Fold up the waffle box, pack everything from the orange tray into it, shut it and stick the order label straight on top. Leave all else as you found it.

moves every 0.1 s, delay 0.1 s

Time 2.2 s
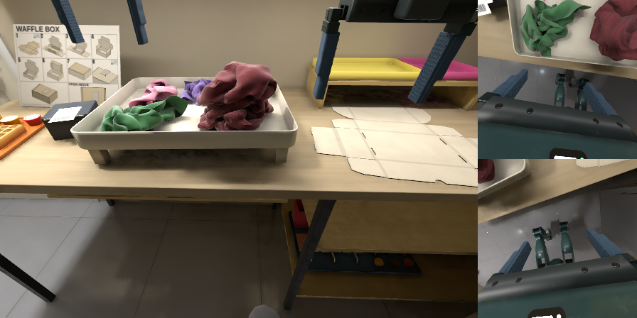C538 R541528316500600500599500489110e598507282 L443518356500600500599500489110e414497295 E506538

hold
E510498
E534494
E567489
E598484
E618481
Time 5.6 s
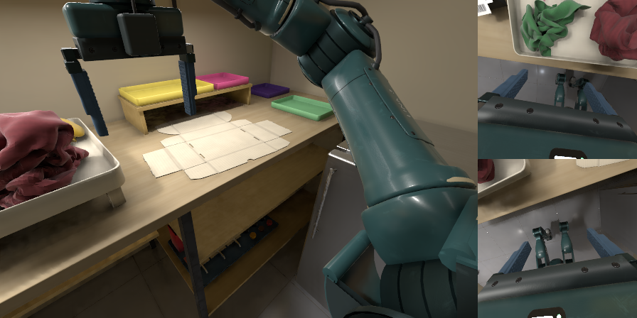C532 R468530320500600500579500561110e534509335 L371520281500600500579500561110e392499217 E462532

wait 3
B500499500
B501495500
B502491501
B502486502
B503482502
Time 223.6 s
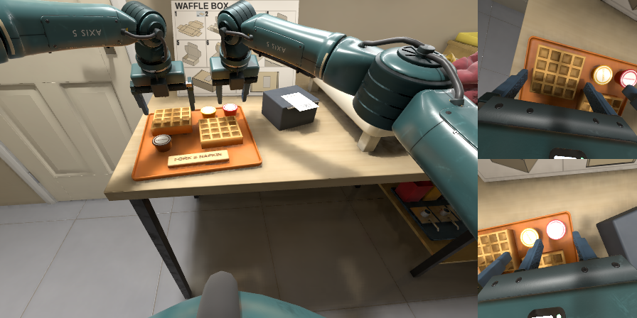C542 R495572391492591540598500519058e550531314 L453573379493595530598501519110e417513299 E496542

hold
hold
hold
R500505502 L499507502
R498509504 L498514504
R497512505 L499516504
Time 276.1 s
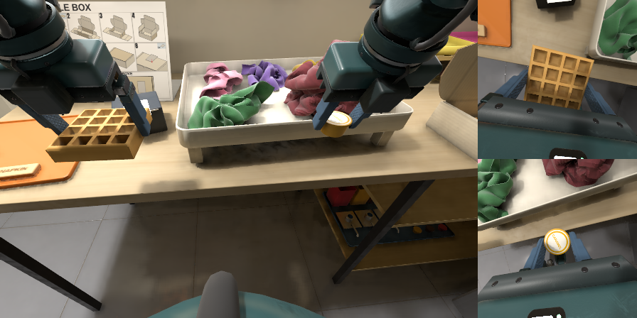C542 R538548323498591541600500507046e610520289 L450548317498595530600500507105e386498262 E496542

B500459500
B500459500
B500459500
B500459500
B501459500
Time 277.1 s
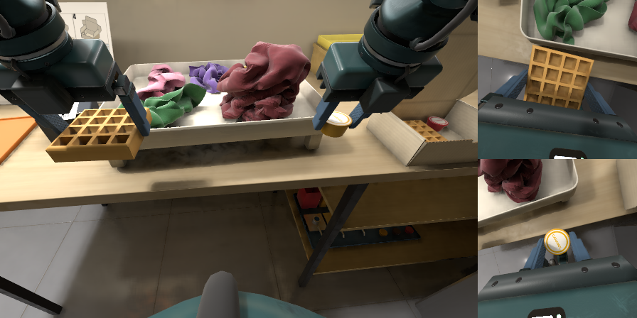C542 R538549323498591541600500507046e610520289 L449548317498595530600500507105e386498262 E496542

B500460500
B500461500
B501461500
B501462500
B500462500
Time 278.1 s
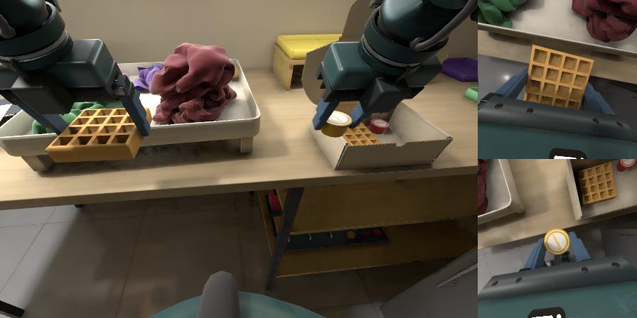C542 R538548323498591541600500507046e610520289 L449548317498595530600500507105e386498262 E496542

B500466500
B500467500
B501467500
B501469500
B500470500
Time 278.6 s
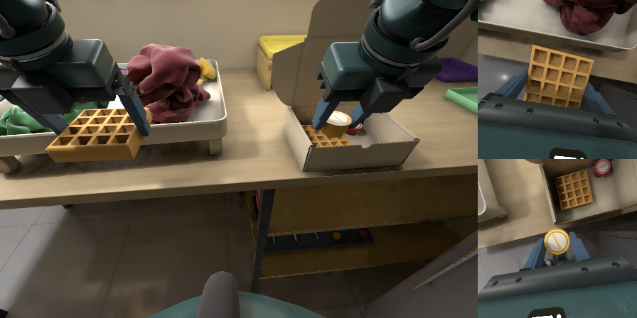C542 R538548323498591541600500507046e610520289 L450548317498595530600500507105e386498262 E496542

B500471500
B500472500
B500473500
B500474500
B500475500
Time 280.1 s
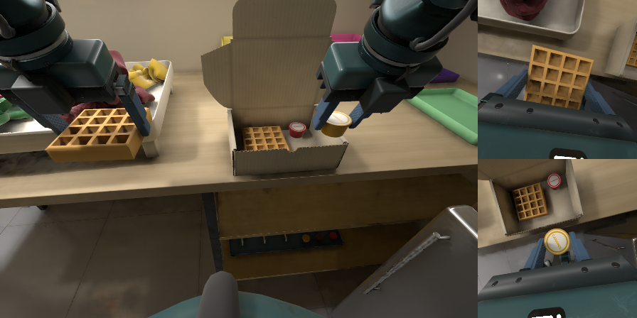C542 R538548323498591541600500506046e610520289 L450548317498595530600500507105e386498262 E496542

B500488500
B500490500
B500491500
B500493500
B500494500
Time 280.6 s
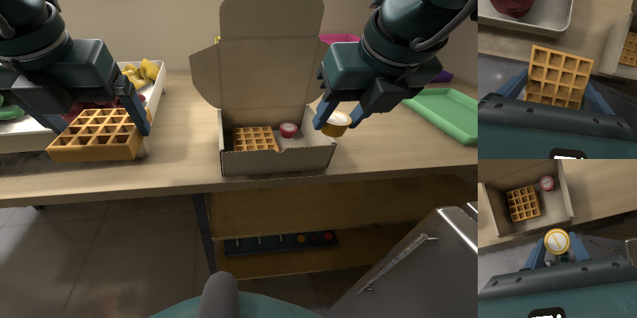C542 R538548323498591541600500507046e610520289 L450548317498595530600500507105e386498262 E496542

B500495500
hold
B500498500
hold
hold
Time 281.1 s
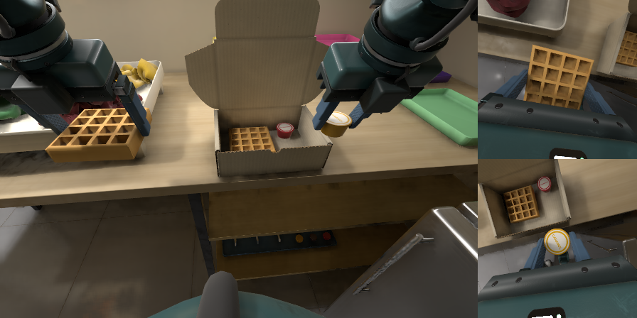C542 R538548323498591541600500506046e610520289 L450548317498595530600500507105e386498262 E496542

hold
hold
hold
R497504513
R494508527500499500500
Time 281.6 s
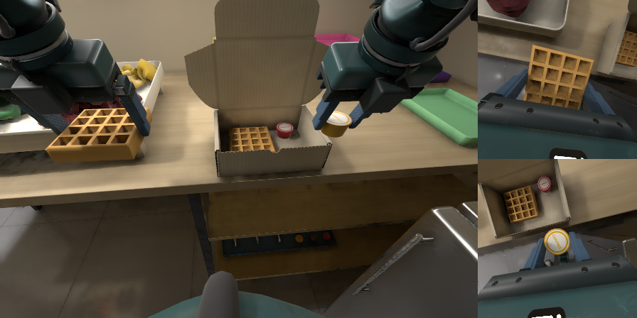C542 R538549324498591541600500507046e610520289 L450548317498595530600500507105e386498262 E496542

R492510532
R493509531
R493508531501499500500
R494509531
R494509531
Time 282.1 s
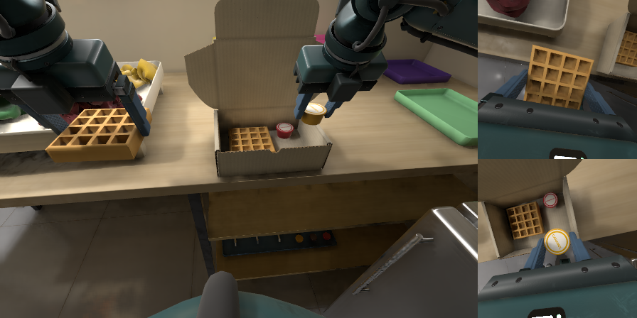C542 R534554341497591540600499508046e605523295 L450548317498595530600500507105e386498262 E496542

R494510529501499501500
R495512522
R498514515
R499516511
R499517510
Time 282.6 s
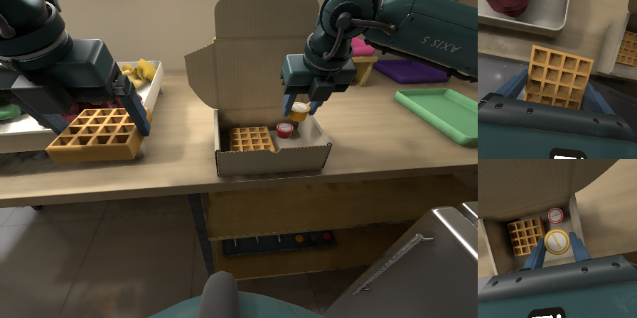C542 R532561354496591541600500509046e600528300 L450548317498595530600500507105e386498262 E496542

R500520507e500505501
R501524503
R501527501
R500527501
R499524502
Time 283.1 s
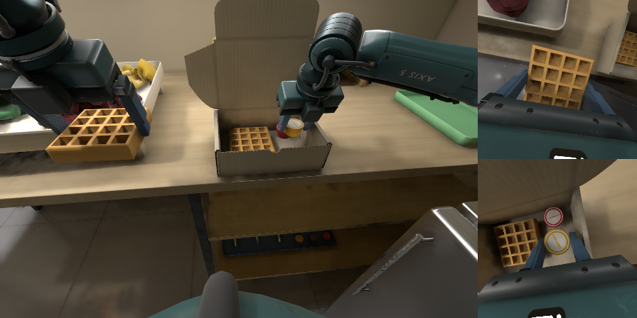C542 R532573356496591541600500509046e601531300 L450548317498595530600500507105e386498262 E496542

R499521501
R499515500
R500508500 L501500501
R500505500 L504500504
R500505500 L508501509
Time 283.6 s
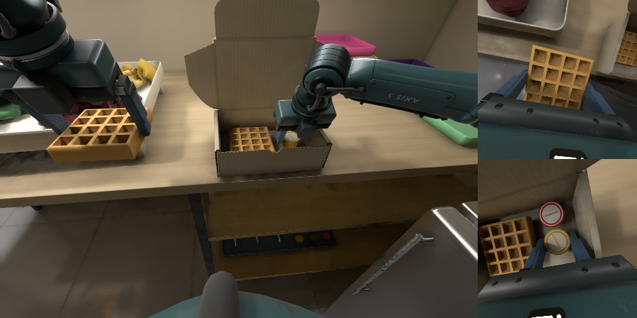C542 R532582356496591541600500509046e601536301 L450548317498595530600500507105e386498262 E496542

L510501511
L510501510
hold
L502500501
L500500500
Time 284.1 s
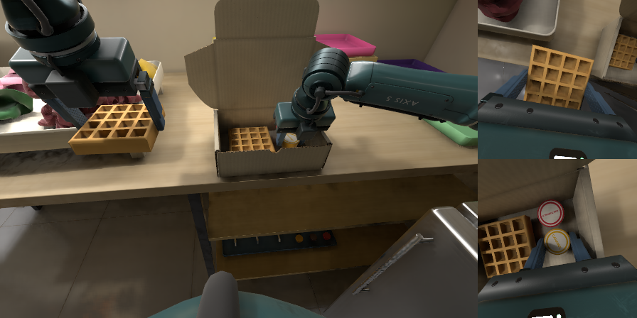C542 R532583356496591541600500509046e601536301 L454549322498595530600500507105e390496267 E496542

hold
R500500500500500500514 L501500501500499500500
R500500500500500500507 L504501505
L508501509
L510501510
R500499500 L510501510
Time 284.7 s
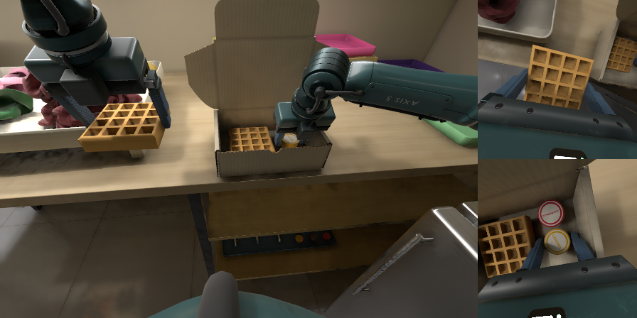C542 R532583356496591541600500509053e601536301 L457549325497595530600500508105e393495270 E496542

R500493498 L510501511
R500486496 L510501511
R500480496 L511501511501499500500
R501476496 L511501511
R501474496 L510501511e512496507
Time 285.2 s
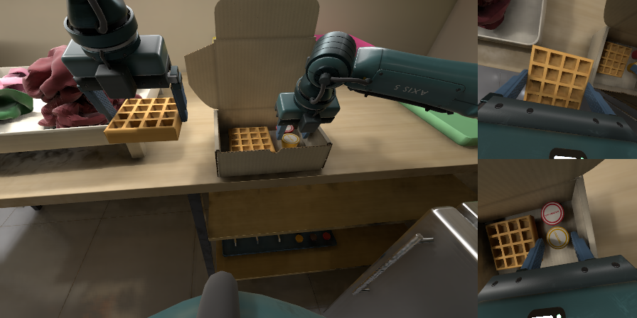C542 R532575355496591541600500509053e601533300 L463550331497595531600500509105e400494275 E496542

R500474496 L509501511
R500474496 L510500510
R500476497 L509501510
R500485498 L506500506
L502500502
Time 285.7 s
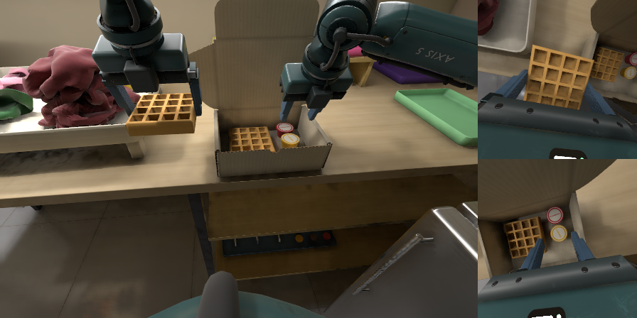C542 R532562353496591541600500509053e601528300 L467551336497595531600500509105e405493279 E496542

hold
hold
R510494487500500500504 L504500505500499500500
R520487473500501500503 L510501509
R524484468 L520502511
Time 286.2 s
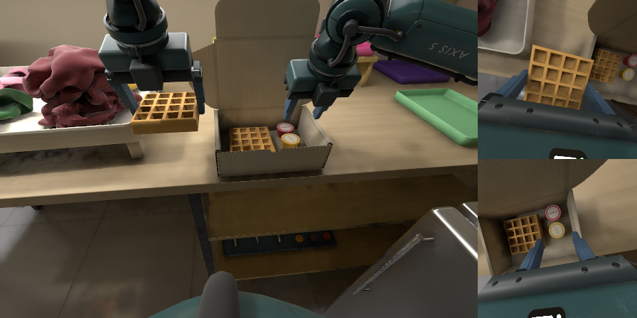C542 R536559347496591541600500509056e605527296 L469551338497595530600500509105e408494281 E496542

R523485468 L527503513
R522485469499501499500 L529504514
R523485469e520494476 L530504514e530500514
R523485468499501500500 L531504514
R522486470500501500505 L531503513
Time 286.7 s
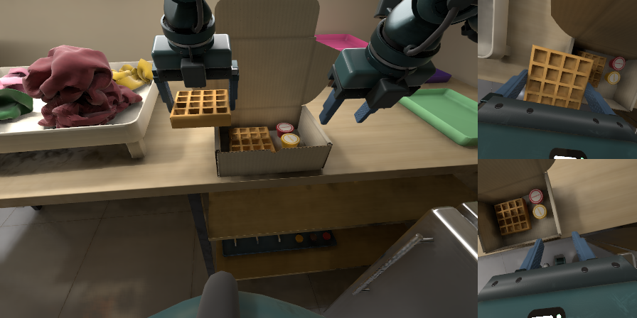C542 R548551330497591541600500507056e617525283 L485553345497595530600500509105e423494289 E496542

R514491482500501500500 L531504514
L530505514
R500500500499500500497 L530505514
L529504513
L521507509
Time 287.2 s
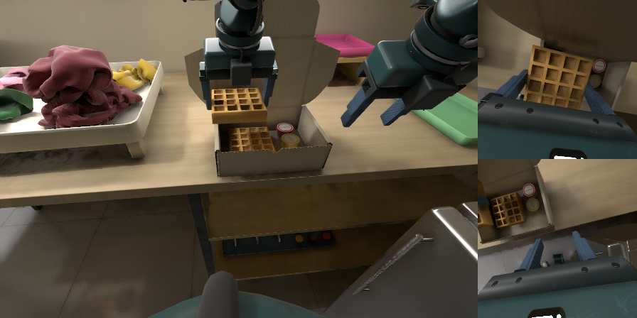C542 R552549325497591541600500506058e619525279 L502555353497595530600500510105e440499295 E496542

L512512505
L507513504
L506513504e508505502
L504514503
L502514501
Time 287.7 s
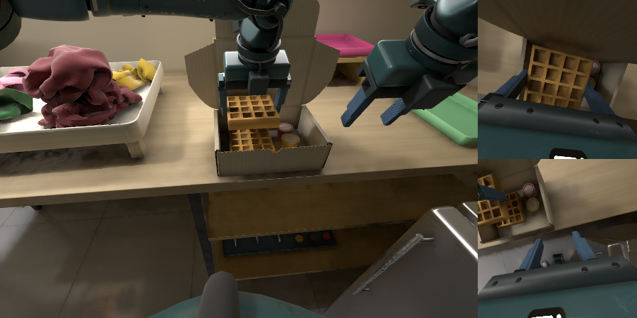C542 R552548325497591541600500506058e619525279 L507562355497595531600500509105e446502297 E496542

L500514500
L500513500
L500508500
L500503500
hold
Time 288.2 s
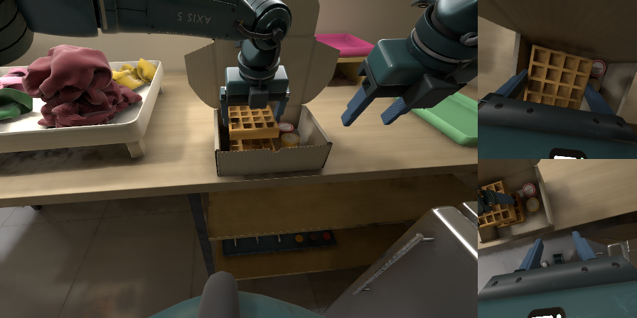C542 R552548325497591541600500506058e619525279 L507568355497595531600500509105e446504299 E496542

hold
L499505501
L499511501
L500514501
L500513500
L500510500
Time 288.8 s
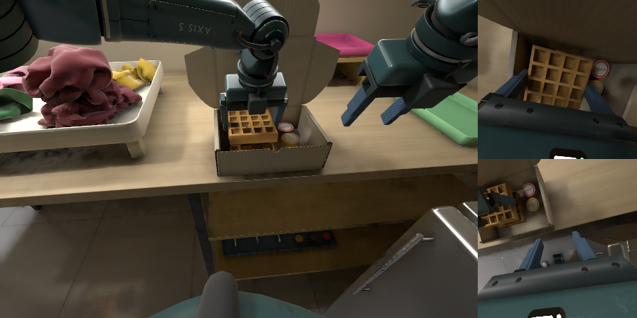C542 R552548325497591541600500506058e619525279 L507572356497595531600500509105e445507300 E496542

L500506500
L500504500
L500504500
hold
hold
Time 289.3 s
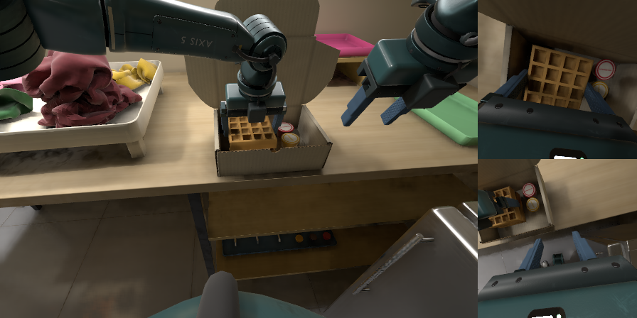C542 R552548325497591541600500506058e619525279 L507575356497595531600500509105e445508300 E496542

hold
L500500500500500500514
hold
hold
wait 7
L500498499
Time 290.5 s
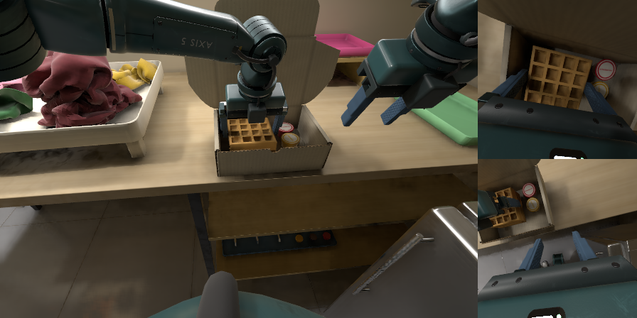C542 R552548325497591541600500506058e619525279 L507575356497595531600500509110e445508300 E496542

L500495498
L501493498
L501492498
L500487497
L499479494
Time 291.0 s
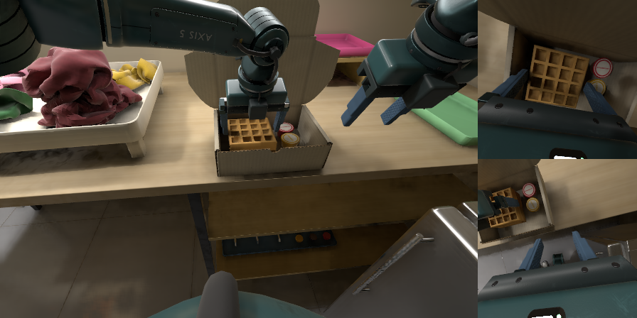C542 R552548325497591541600500506058e619525279 L507571354497595531600500509110e445506299 E496542

L499473492e498484492
L500471491
L493476487500504500492
L478484481500511500500
L469488476500515500487
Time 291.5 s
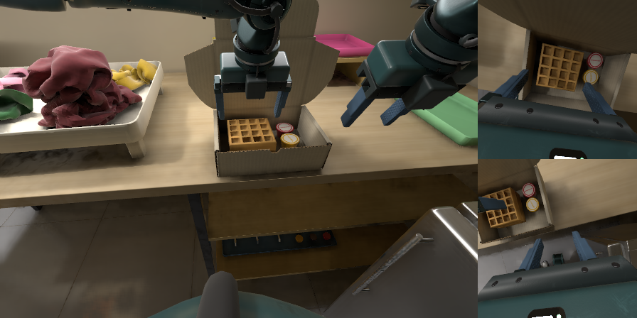C542 R552549325497591541600500506058e619525279 L504559349498595531600500505103e442499296 E496542

L467489474499516500500
L468490474499517500492
L468491474500517500500e455497482
L468491474500517501492
L468489474499517501500
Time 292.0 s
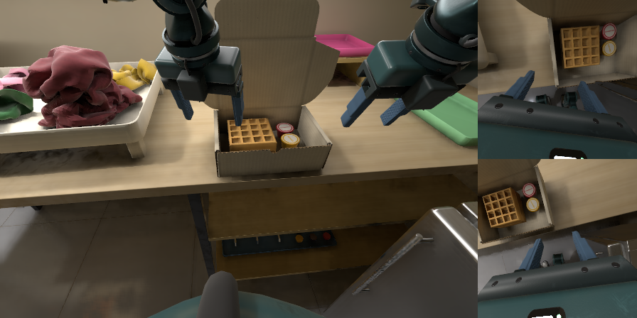C542 R552549325497591541600500506058e620525279 L486554335508595531596500474082e416496288 E496542

L467490475499517500492
L467490475499516500500
L466492479499516501496e464512476
L465496488500518501500
L463500494499518500496
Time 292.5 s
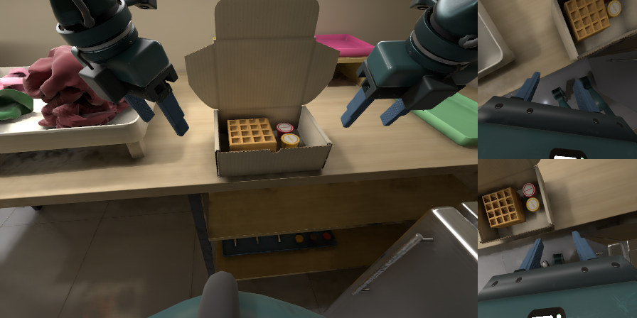C542 R552549325497591541600500506058e619525279 L466548322518595526581501441066e390503273 E496542

L462501496499517500500
L468500497500514500496
L480500498500509501500
L489500499500506501500
L495500499500505500500e495518506
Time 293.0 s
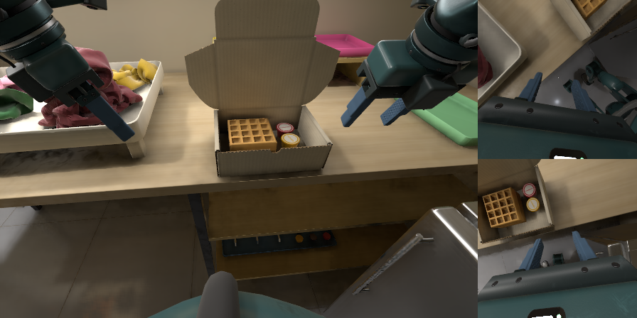C542 R552548325497591541600500506058e620525279 L452548321523595521566501425058e380511267 E496542

L495500498499505500500e495534515
L491501499499504500500e496542517
L492500500500504501500e501545521
L493499499501505501500e508548525
L490500499500503500496e513554526
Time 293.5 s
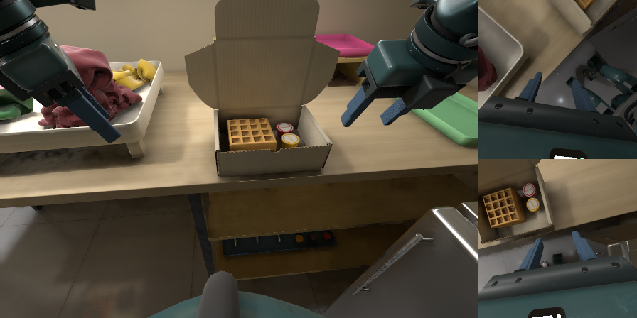C542 R552549325497591541600500506058e619525279 L448548320524595518558501419058e379534276 E496542

L489501500500502499500e518551523
L494501500e514531515
hold
hold
hold
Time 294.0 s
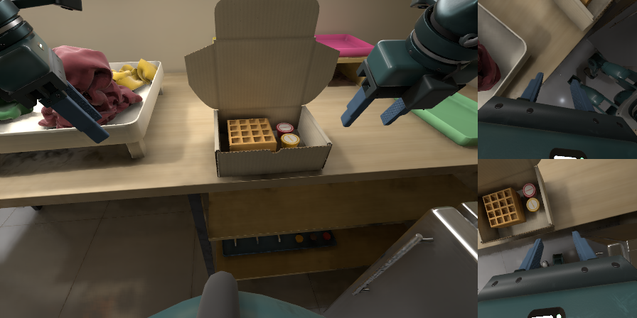C542 R552549325497591541600500506058e619525279 L445548320525595518557500418054e384548282 E496542

L500500500
L500500500
hold
B500502500
B500504500
B500505500
B500506500
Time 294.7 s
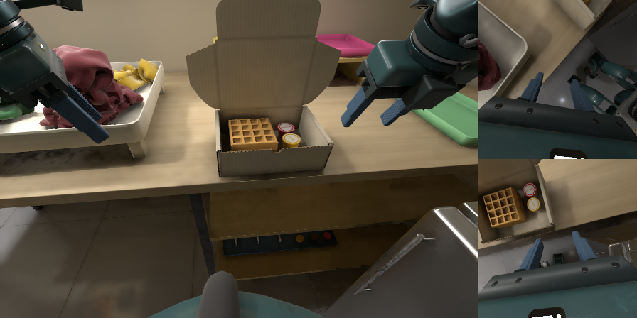C542 R552549325497591541600500506058e620525279 L445548320525595518557500418054e384548282 E496542

B500508500
B500509500
B500510500
B499512500
B499514500
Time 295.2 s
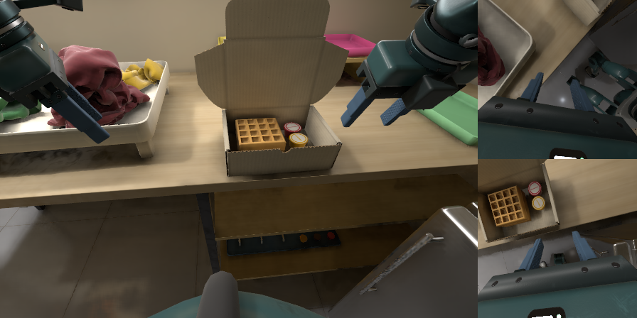C542 R552549325497591541600500506058e619525279 L445548320525595518557500418054e384548282 E496542

B500515500
B500516500
B500517500
B500519500
B499520500
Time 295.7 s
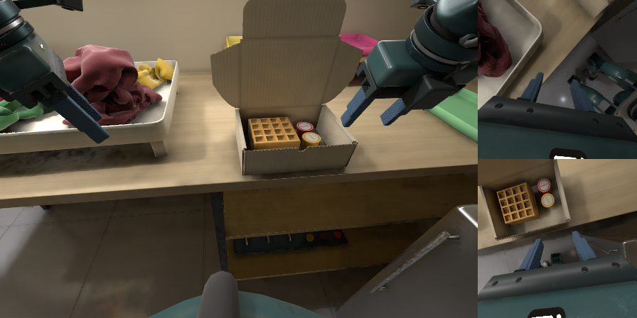C542 R552549325497591541600500506058e620525280 L445548320525595518557501418054e385548283 E496542

B499522500
B500523500
B500524500
B499525500
B499526500
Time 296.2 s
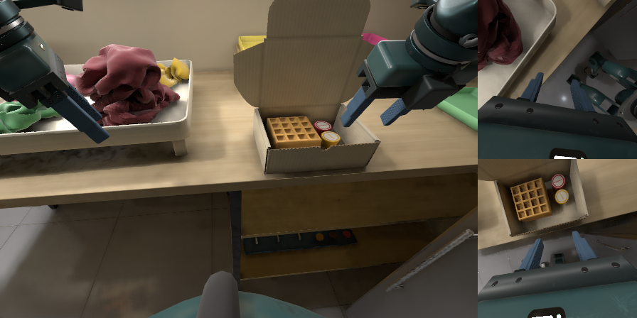C542 R552549325497591541600500506058e621525279 L445548320525595518557500418054e386548282 E496542

B500527500
B500528500
B499529500
B499531500
B499532500
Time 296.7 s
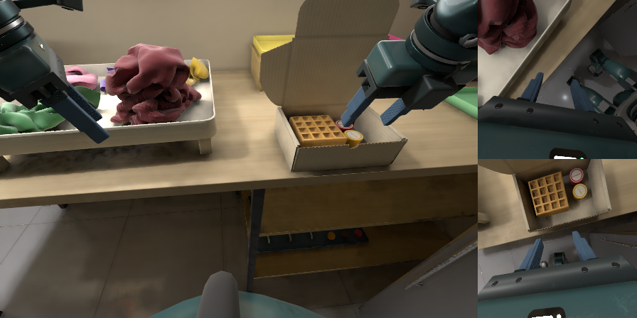C542 R552549325497591541600500506058e619525279 L445548320525595518557501418054e384548283 E496542

B500532500
B500533500
B499534500
B499535500
B499536500
